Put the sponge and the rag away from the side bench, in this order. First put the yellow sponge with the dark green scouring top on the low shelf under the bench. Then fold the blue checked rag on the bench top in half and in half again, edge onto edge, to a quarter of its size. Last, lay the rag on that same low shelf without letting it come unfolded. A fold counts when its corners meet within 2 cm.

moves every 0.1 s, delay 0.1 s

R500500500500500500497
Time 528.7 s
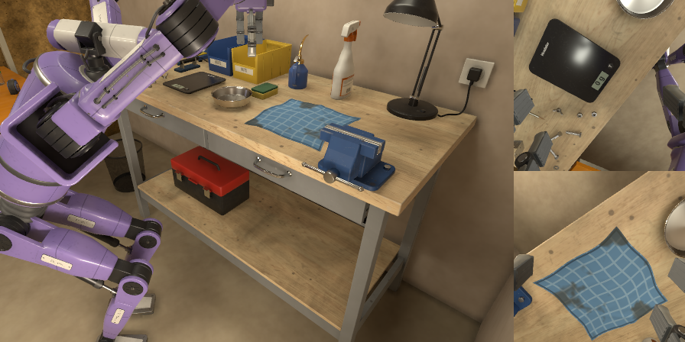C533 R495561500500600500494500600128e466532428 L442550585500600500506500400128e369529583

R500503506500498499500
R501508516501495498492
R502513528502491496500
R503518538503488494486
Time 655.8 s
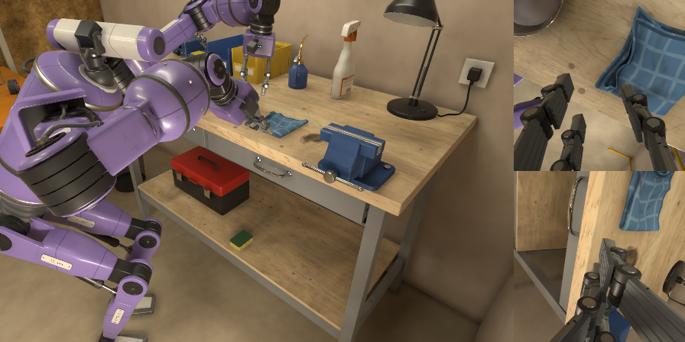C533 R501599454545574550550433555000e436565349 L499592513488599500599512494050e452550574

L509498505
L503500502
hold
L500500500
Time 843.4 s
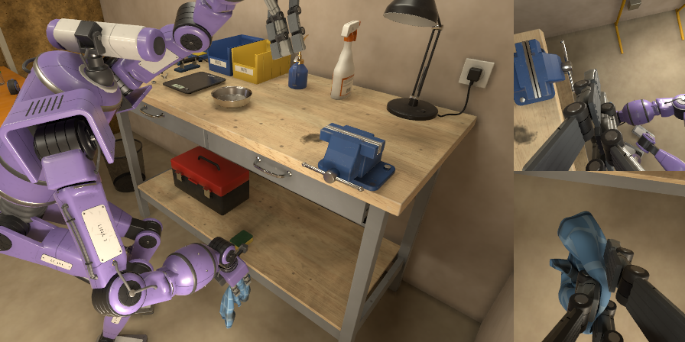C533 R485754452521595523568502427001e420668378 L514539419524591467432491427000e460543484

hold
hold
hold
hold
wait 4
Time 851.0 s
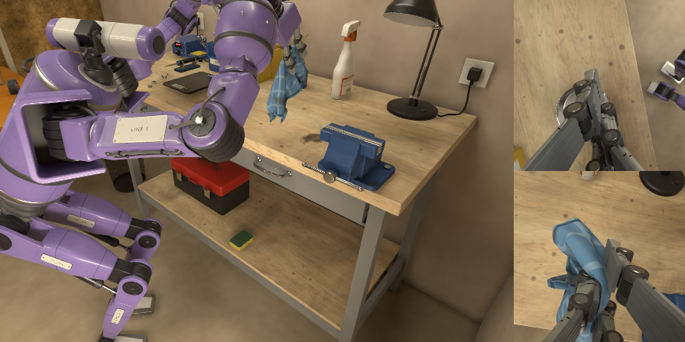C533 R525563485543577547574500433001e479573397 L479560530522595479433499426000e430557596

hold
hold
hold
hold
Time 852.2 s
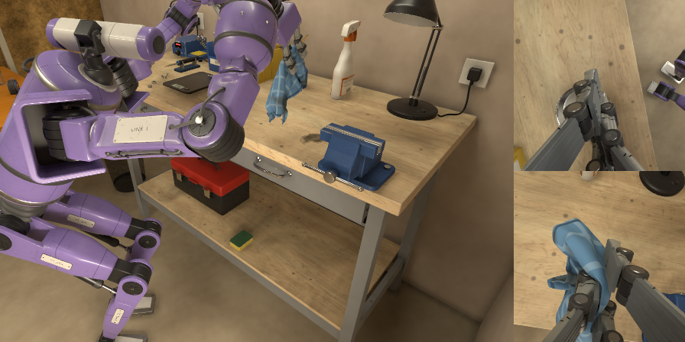C533 R525563485543577547574500433001e479573397 L479560530522595479433499426000e430557596

hold
hold
hold
hold
hold
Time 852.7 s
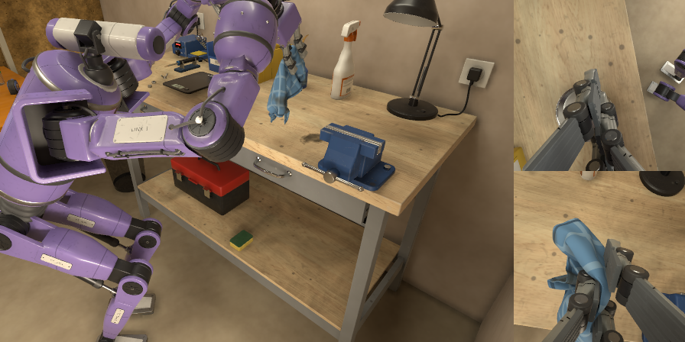C533 R525563485543577547574500433001e479573397 L479560530522595479433499426000e430557596

hold
hold
hold
hold
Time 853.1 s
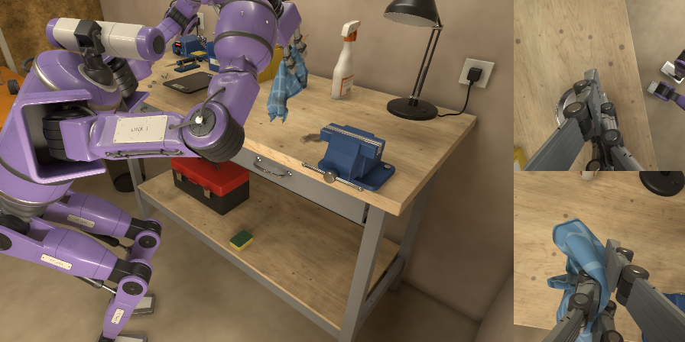C533 R525563485543577547574500433001e479573397 L479560530522595479433499426000e430557596

hold
hold
hold
hold
hold
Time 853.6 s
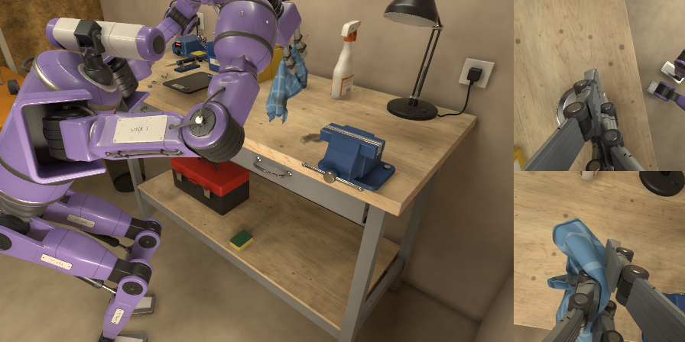C533 R525563485543577547574500433001e479573397 L479560530522595479433499426000e430557596

hold
hold
hold
hold
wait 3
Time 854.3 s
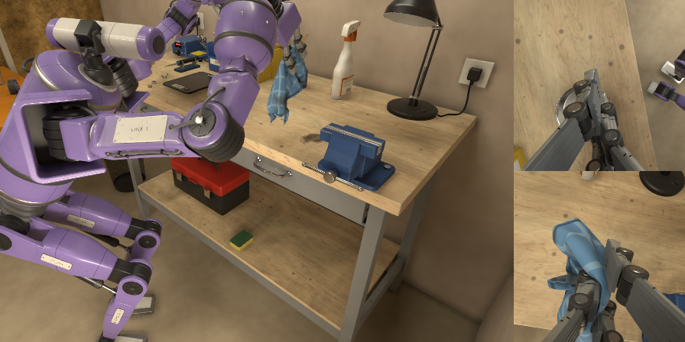C533 R525563485543577547574500433001e479573397 L479560530522595479433499426000e430557596

hold
hold
hold
hold
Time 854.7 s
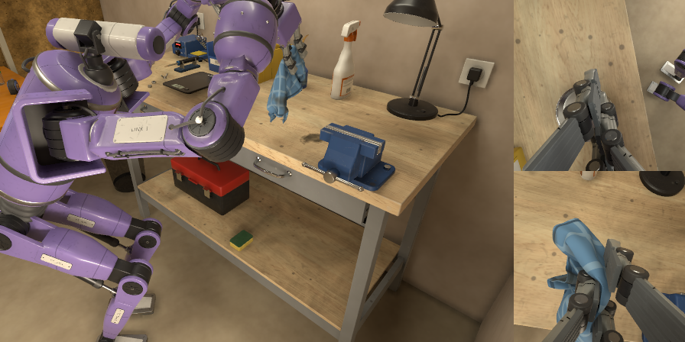C533 R525563485543577547574500433001e479573397 L479560530522595479433499426000e430557596

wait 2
R503504505
R507508511500500501500
R511513518499500501500
R513515521498500501500
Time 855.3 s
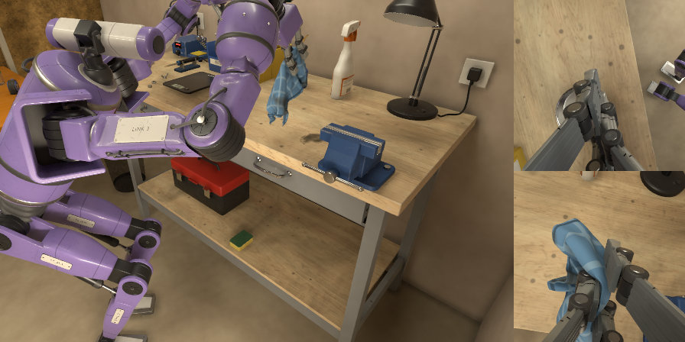C533 R527565487543577547574500433001e480574399 L478560530522595479433500426000e430557596

R513516522498500501500
R513517522499500501500
R514520523498500502500
R514522523497500502500
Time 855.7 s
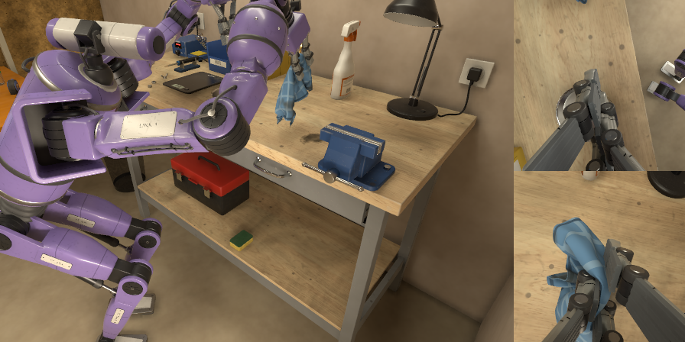C533 R533572497541579545574500433001e483575407 L478560530522595479433500426000e430557595

R514522524498501502500
R514522523498501502500
R514522523497500502500
R514523523497500502500
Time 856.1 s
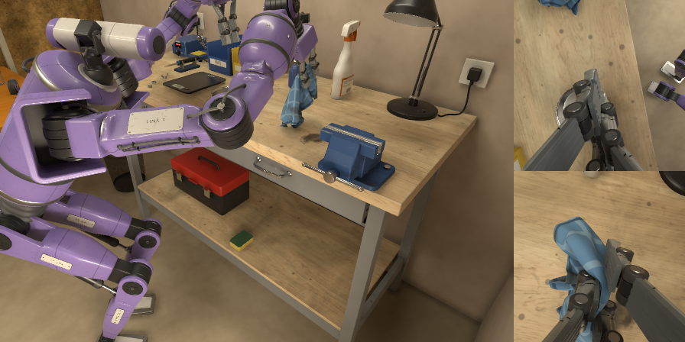C533 R539582507538583542574500432001e485577418 L479560530522595479433500426000e430557595

R514523523497500503500
R513522522497500503500
R512521520497500502500
R512520518497500502500
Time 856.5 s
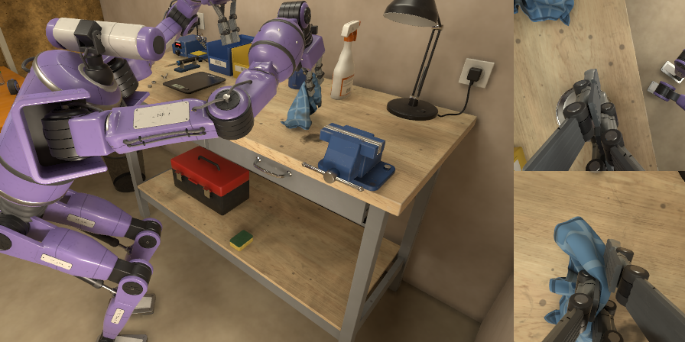C533 R545592517533587537574501433001e485578431 L479560530522595479433500426000e430557595

R511519517497500502500
R511518517497500502500
R511518516497501502500
R511517516498501502500
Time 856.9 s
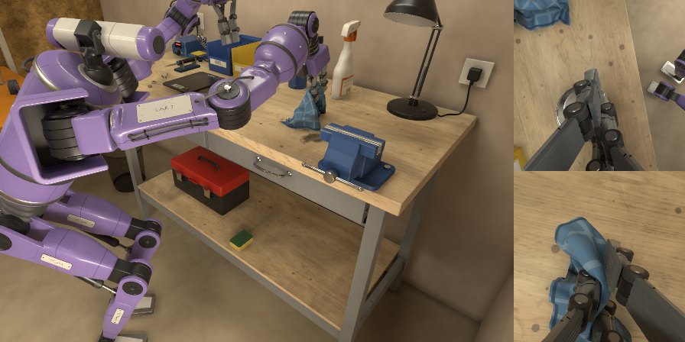C533 R550601525529590533574500433001e483578444 L479560530522595479433500426000e430557595

R511517516498500502500
R510518515497500502500
R508513512498500501500
R505510509498500501500
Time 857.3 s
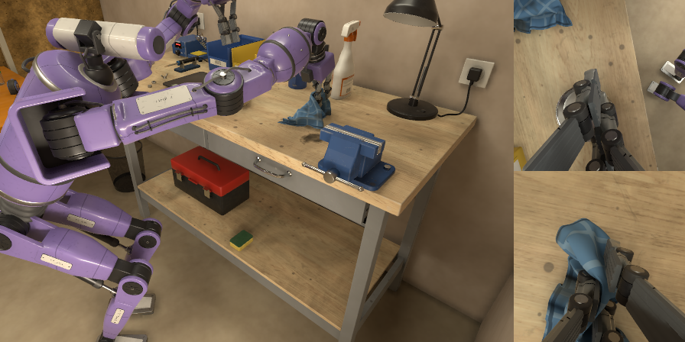C533 R555609532526592529574501433001e478575460 L479560530522595479433500426000e430557595

R503506505e477487539
R501502503e487494519
L500500500
hold
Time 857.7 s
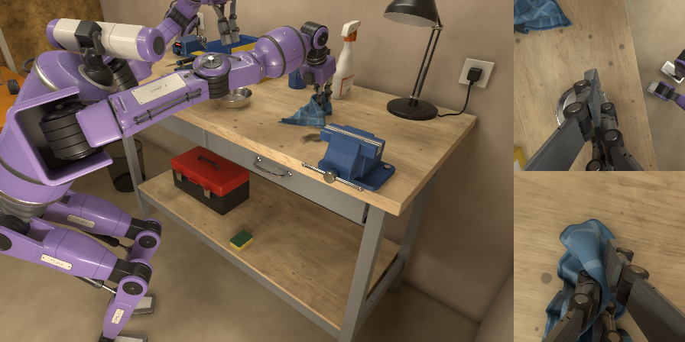C533 R556613534524593528574501433001e471571474 L478560530522595479433499426000e431557595

R500499500
hold
hold
hold
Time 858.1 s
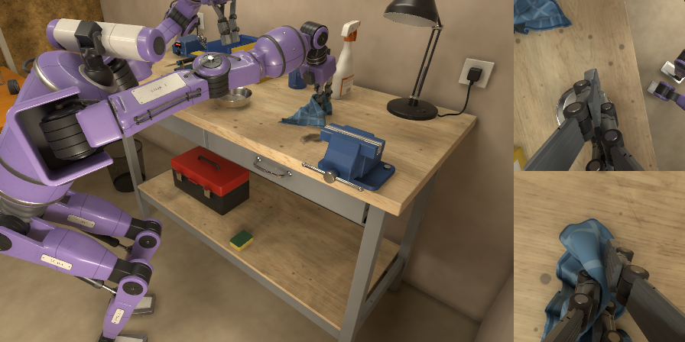C533 R556612534525593528574500433001e470571474 L478560530522595479433499426000e430557595

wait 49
R500500500500500500540
R500500500500500500540
R500500500500500500540
R500500500500500500540
